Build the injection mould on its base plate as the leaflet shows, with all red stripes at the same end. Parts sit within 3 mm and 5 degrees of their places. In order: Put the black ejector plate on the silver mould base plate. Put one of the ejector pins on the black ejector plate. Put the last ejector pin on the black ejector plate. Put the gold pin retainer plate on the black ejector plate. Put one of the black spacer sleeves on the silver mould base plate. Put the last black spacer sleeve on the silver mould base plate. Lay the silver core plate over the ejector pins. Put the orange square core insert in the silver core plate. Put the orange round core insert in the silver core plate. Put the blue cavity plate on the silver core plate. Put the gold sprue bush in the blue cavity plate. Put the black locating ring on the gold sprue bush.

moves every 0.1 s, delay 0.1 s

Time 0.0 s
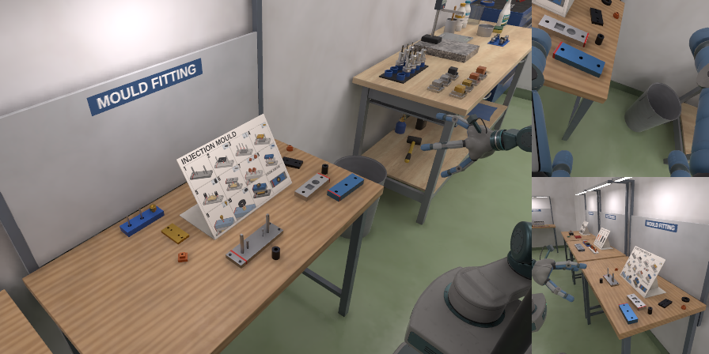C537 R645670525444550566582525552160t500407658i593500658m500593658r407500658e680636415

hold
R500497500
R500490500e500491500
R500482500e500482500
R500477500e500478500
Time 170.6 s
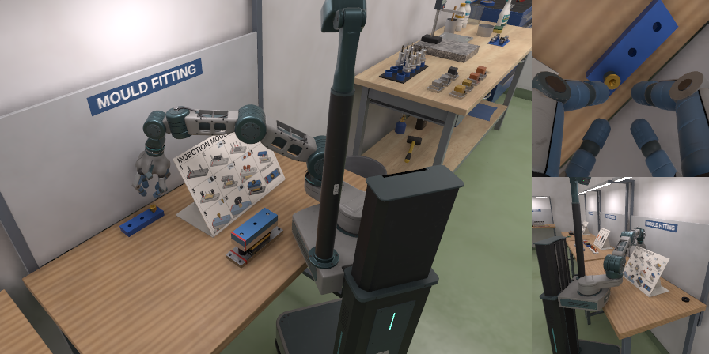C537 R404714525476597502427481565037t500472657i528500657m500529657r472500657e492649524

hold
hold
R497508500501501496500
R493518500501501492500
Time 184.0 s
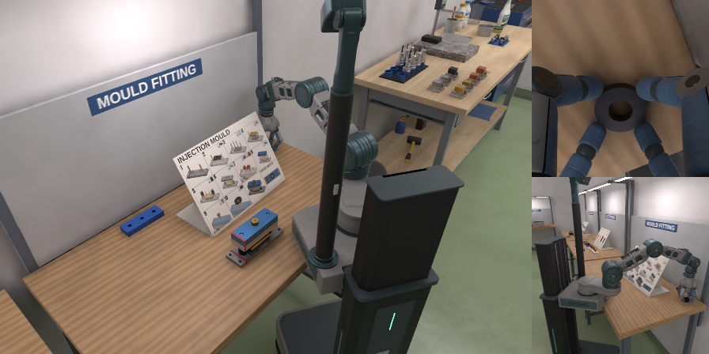C537 R504739637500600501544500590049t500465657i533500657m500533657r466500657e544649582

Rt500504500i501500500m500501500r499500500
Rt500499500i499500500m500498499r501500500
Rt500504498i492500497m500491496r509500497
Rt500508497i484500495m500483494r516500495
Rt500512495i481500492m500480492r519500492
Rt500511496
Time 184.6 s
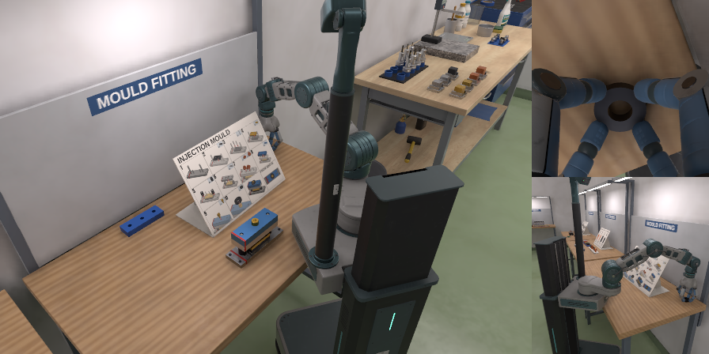C537 R504739637500600501544499590043t500469656i531500657m500531657r469500657e544649582

Ri482500493
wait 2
R500489500
R500477500
R500463500
R500453500
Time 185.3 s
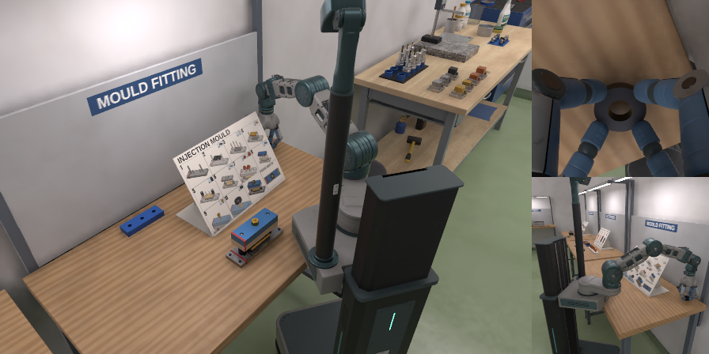C537 R504733637500600501544499590043t500469656i531500657m500531657r469500657e545646580

R501447499
R503445497e506487492
R508446491
R514450485
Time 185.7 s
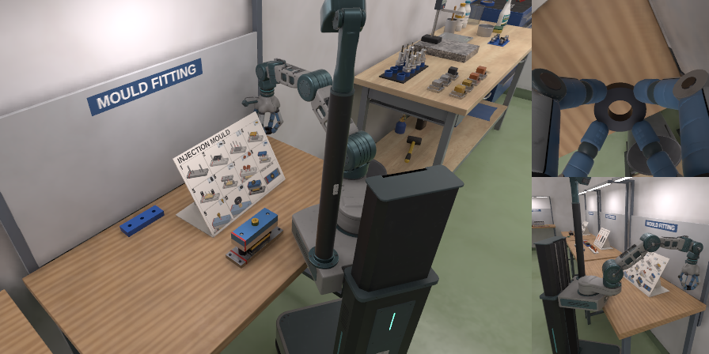C537 R504710636500600501544499590043t500469656i531500657m500531657r469500657e548639576

R520457476
R524465467
R526475459
R525484453
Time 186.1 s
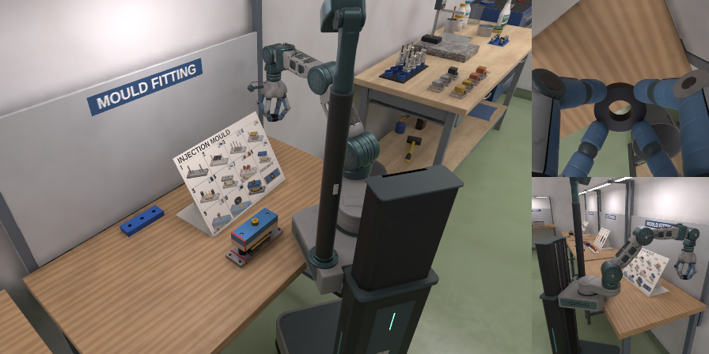C537 R513693625500600501544499590043t500469656i531500657m500531657r469500657e559626564

R519493449
R513498446499499500500
R505502445499497500500
R499503444499496500500
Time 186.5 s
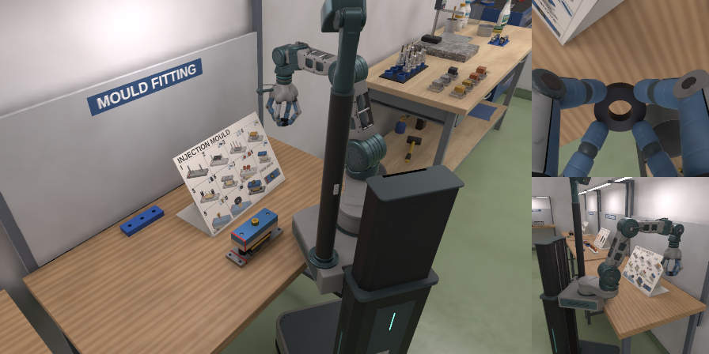C537 R521690603499600502543499590043t500469656i531500657m500531657r469500657e572618548

R493503444498495499500
R488503445498494499500
R484504446499493500500
R482504446499493500500
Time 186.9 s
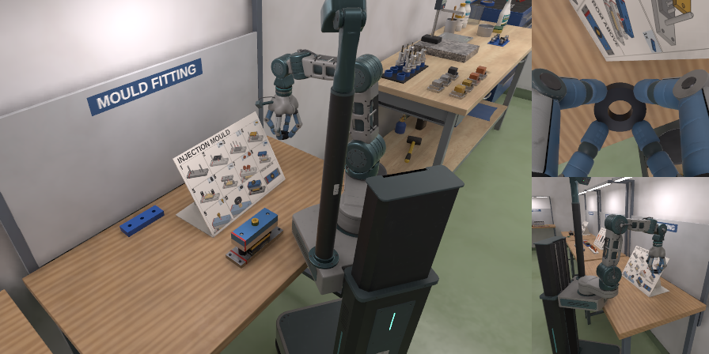C537 R517692579500600501536499593043t500469656i531500657m500531657r469500657e577615538

R482503446499493500500
R483503447499493500500
R484504447499492500500
R485504446499492500500
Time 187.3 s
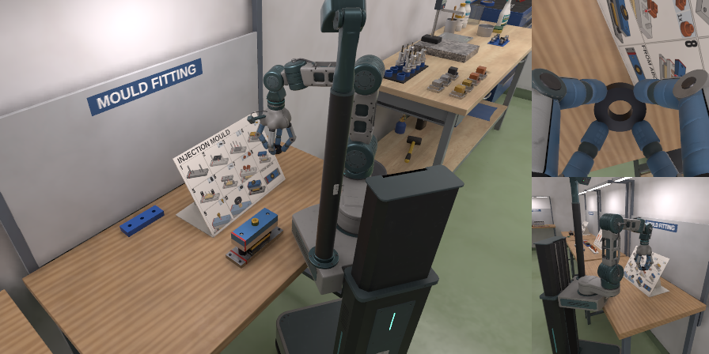C537 R510693556500600501525499597043t500469656i531500657m500531657r469500657e578615535

R486503445499492500500
R488503445499492500500
R489503446499492500500
R488503446499492500500
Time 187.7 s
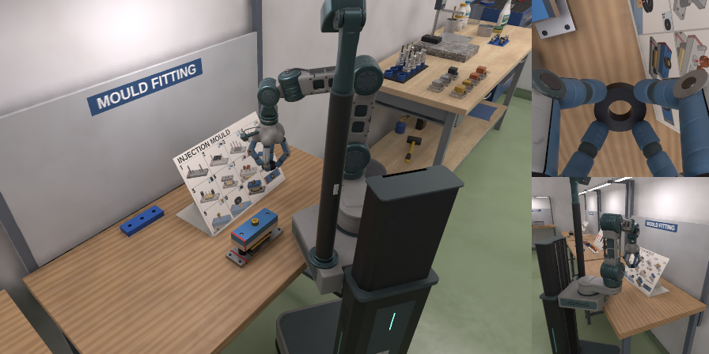C537 R504695532500600501514499599043t500469656i531500657m500531657r469500657e574615535

R488504445499493500500
R489506445499493500500
R489508446499493501500
R488511448499493501500
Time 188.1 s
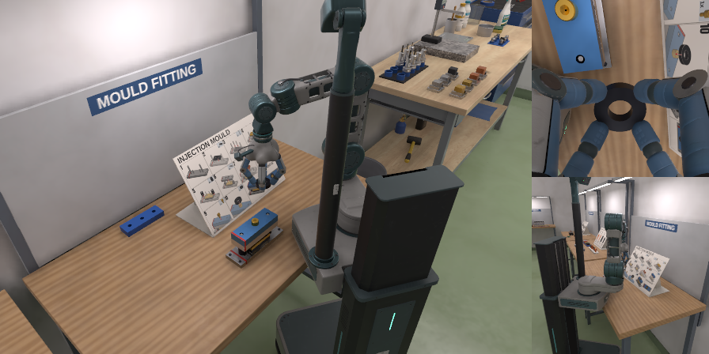C537 R499697509500600501503499600043t500469656i531500657m500531657r469500657e564615533

R488516452499494500500e470504481
R489522459500495500500t500510497i482501493m499482493r518501493
R494524474i482501492m499482493r518501492
R495522487499498501500i482501492m499482493r518501492
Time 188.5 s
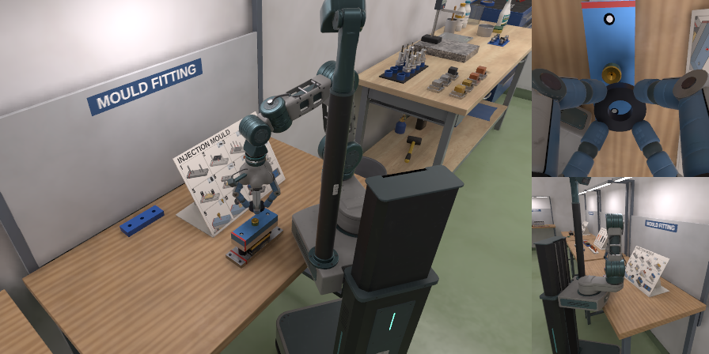C537 R495705489500600501494499600043t500469657i531500657m500531657r469500657e552617525

R498514496i482501492m499482493r518501492
Ri482501492m499482493r518501492
Ri482501492m499482493r518501492
Ri482501492m499482493r518501492
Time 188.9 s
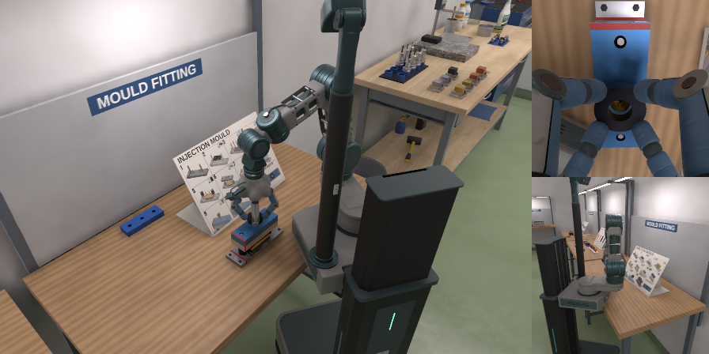C537 R494710487499600500493499600043t500469657i531500657m500531657r469500657e550617524

Ri482501492m499482493r518501492
R500500501i482501492m499482493r518501492
R500500501499500499500i482501492m499482493r518501492
R500501501i482501492m499482493r518501492
R500502500500500500500i482501492m499482493r518501492
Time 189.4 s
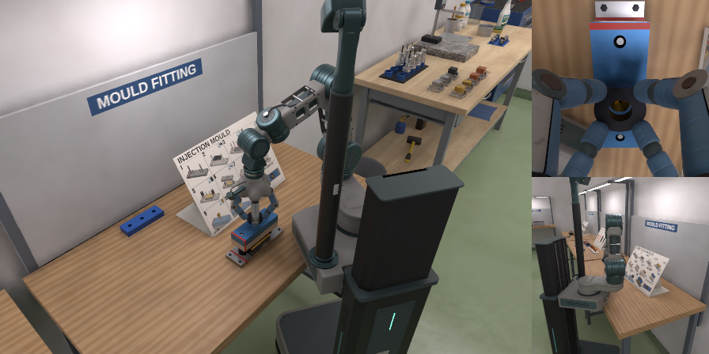C537 R494710488500600499493501600043t500469657i531500657m500531657r469500657e550617524

R500503500i482501492m499482493r518501492
R500504500i482501492m499482493r518501492
R500505501i482501492m499482493r518501492
R501505500i482501492m499482493r518501492
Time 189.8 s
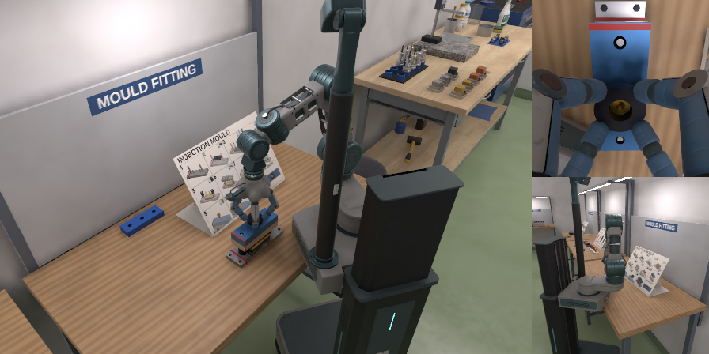C537 R494712488500600500493500600043t500469657i531500657m500531657r469500657e550617524

R501505500i482501492m499482493r518502492
R500506500i482501492m499482493r518502492
R500504500i482501492m499482493r518502492
R500501500i482501492m499482493r518502492
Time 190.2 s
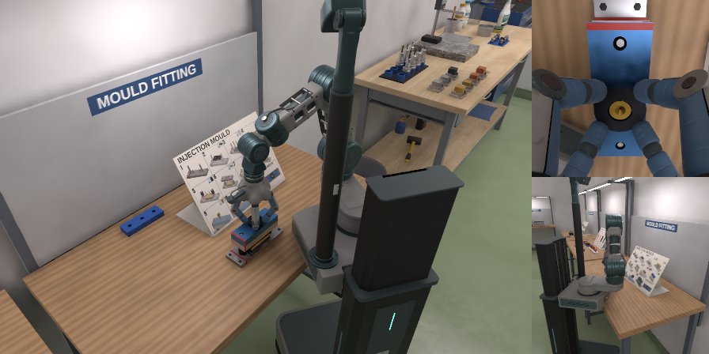C537 R494715488500600500493500600043t500469657i531500657m500531657r469500657e549618523

R500500500i482502492m499482493r518502492
Ri482502492m499482493r518502492
Ri482502492m499482493r518502492
Rt500506498i490501496m499490496r510501496
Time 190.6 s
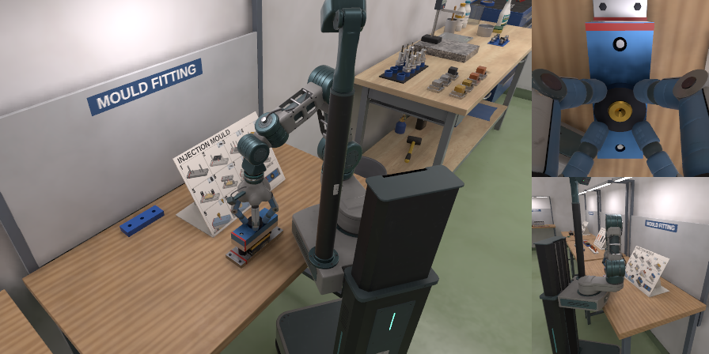C537 R494715488500600500493500600046t500467657i532500657m500532657r467500657e549618523

Rt500501500i499500500m500499500r501500500
Rt500498500i502500500m500502500r498500500
Rt500496500i504500500m500504500r496500500
Rt500496500i504500500m500504500r496500500
Rt500497500
Rt500498500i503500500m500503500r498500500
Rt500498500r498500500
Ri502500500m500502500
hold
R500495500
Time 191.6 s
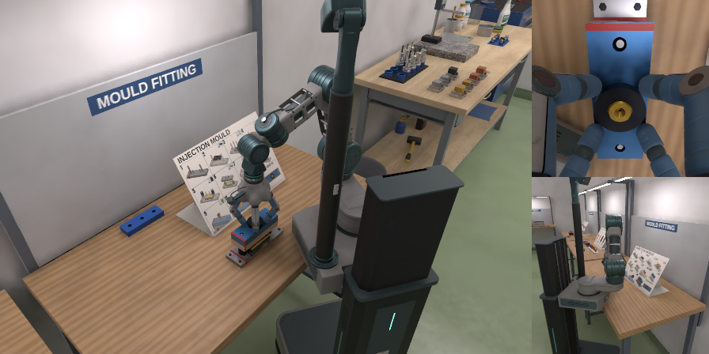C537 R494715488500600500493500600057t500462657i538500657m500538657r462500657e549618523

R500485500
R501473501499500502500
R503461502497500506500
R506453503495500509500
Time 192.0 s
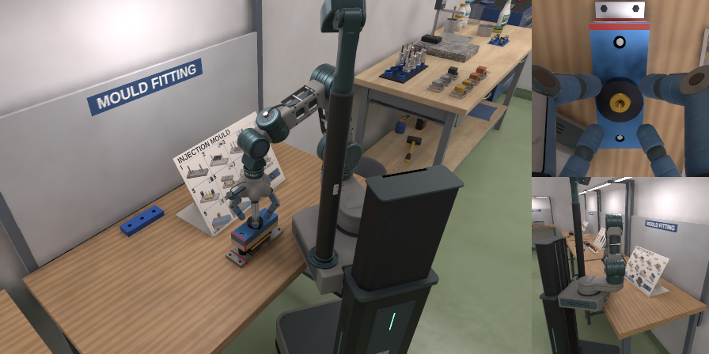C537 R494706488497600498493501600057t500462657i538500657m500538657r462500657e555616527

R510452505493500512500
R510460506493500513500
R509472506494500510500
R506484503496500506500
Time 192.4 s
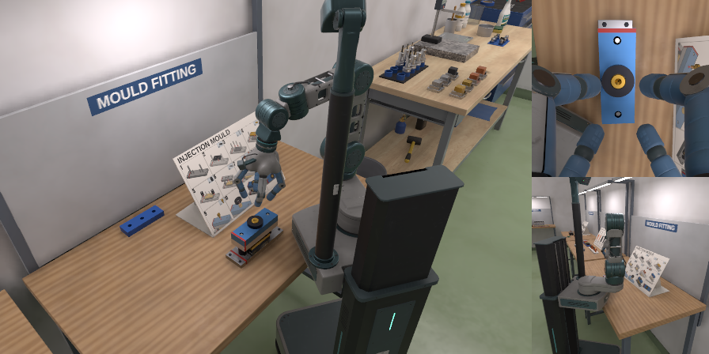C537 R497687490479597488492510599057t500462657i538500657m500538657r462500657e572615537

R502494501
hold
R500500500500500500500
hold
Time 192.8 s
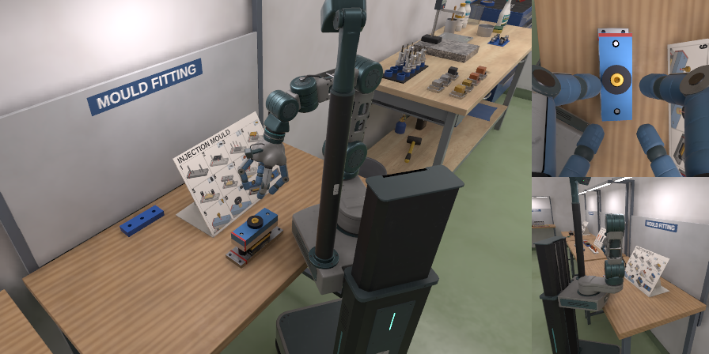C537 R498685490476596486492512599057t500462657i538500657m500538657r462500657e575615538

hold
hold
hold
hold
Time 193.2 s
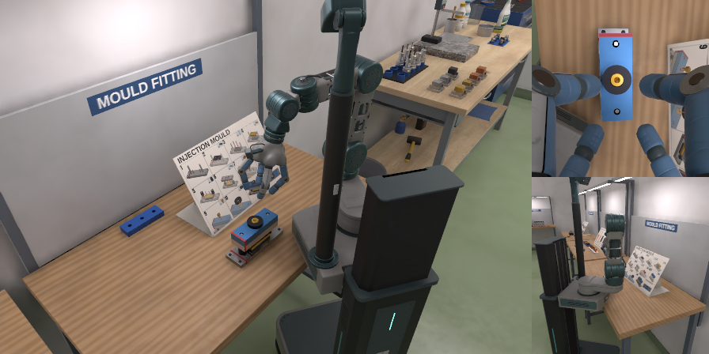C537 R498685490475596486492512599057t500462657i538500657m500538657r462500657e575615538

hold
hold
hold
hold
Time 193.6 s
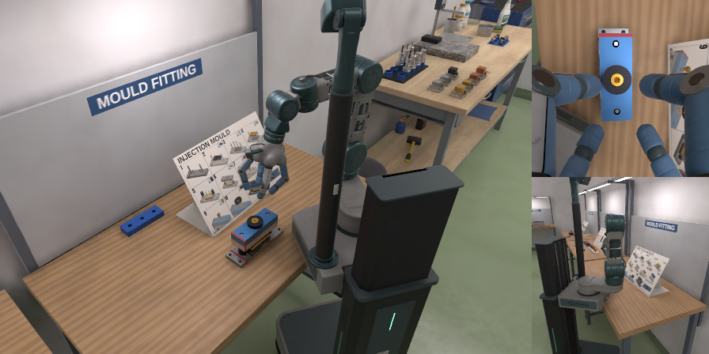C537 R498685490475596486492512599057t500462657i538500657m500538657r462500657e575615538

hold
hold
hold
hold
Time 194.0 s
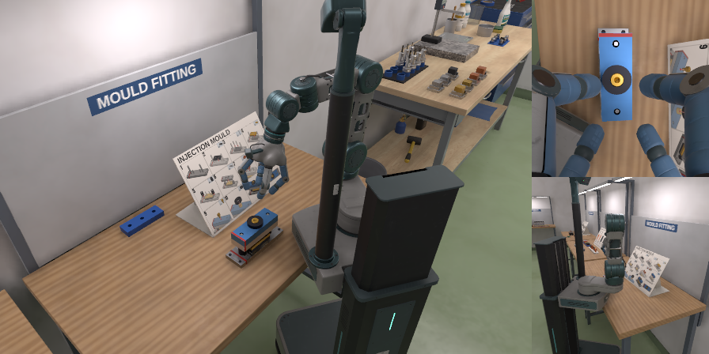C537 R498685490475596486492512599057t500462657i538500657m500538657r462500657e575615538

done
